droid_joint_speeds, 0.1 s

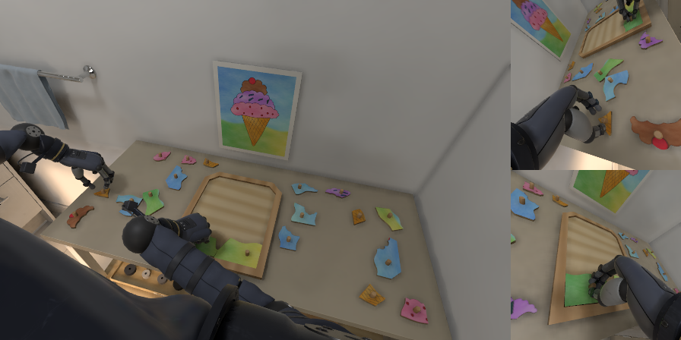R joints 22 -2 -72 98 -21 -109 93, 394 63 31, 8 1 -100, 88 -47 7, 0, tips 15 40 124, 24 59 126, 6 51 124, -10 43 56, -22 42 50. L joints 24 64 -35 74 106 -62 -74, 488 436 47, 0 -1 -100, -49 87 -1, 25, tips 15 -27 124, 23 -67 125, 6 -67 125, -10 -40 66, -21 -39 60. Torso joints 757. Base. Camera 62 -170 656, 71 16 -68, 25 -97 4

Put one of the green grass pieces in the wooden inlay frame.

[0.00, -0.03, 0.00, -0.03, 0.00, 0.00, 0.00, 1.00, 0.000, 0.000, 0.000, 0.000, 0.000, 0.000, 0.000, 0.000, 0.000, 0.000, 0.000, 0.000, 0.000, 0.000, 0.000, 0.00, 0.00, 0.00, -0.01, 0.00, 0.00, 0.00, 0.74, 0.000, 0.000, 0.000, 0.000, 0.000, 0.000, 0.000, 0.000, 0.000, 0.000, 0.000, 0.000, 0.000, 0.000, 0.000, 0.000, 0.000, 0.000, 0.00]
